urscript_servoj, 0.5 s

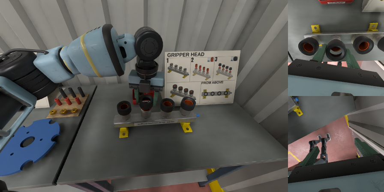R joints 35 116 25 116 -52 104 -145, 331 -397 310, 0 0 -100, 0 -100 0, 110. L joints 126 17 -82 91 98 -100 73, 494 36 167, 0 0 -100, -5 -100 0, 56. Torso joints 389. Base. Head 7 41. Camera 204 10 450, 74 9 -66, 12 -99 0
servoj([0.6071, 2.0172, 0.4306, 2.0268, -0.9108, 1.8127, -2.5288]) # right
rq_move(0) # right
servoj([2.1987, 0.2993, -1.4328, 1.5966, 1.7107, -1.7411, 1.2694]) # left
rq_move(125) # left
set_torso([0.389])
set_base([0.000, 0.000, 0.0000])
set_head([0.1202, 0.7224])

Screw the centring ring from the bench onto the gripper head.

servoj([2.1875, 0.3060, -1.4394, 1.6131, 1.6931, -1.7293, 1.2751]) # left
rq_move(148) # left
set_base([0.000, 0.000, 0.0005])
set_head([0.1184, 0.7239])
